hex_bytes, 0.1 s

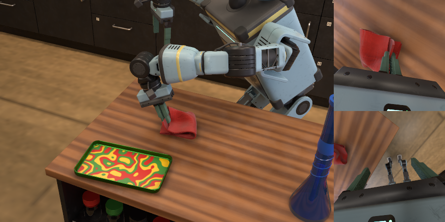R -13 686 1473, 0 100 0, -35 0 94, 110. L 6 854 1168, 37 91 -19, -91 39 14, 4. Camera 891, 1 57 82, 100 -1 0

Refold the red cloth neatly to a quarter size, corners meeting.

8008008008008008000007FC8017F97D47F0801FFF
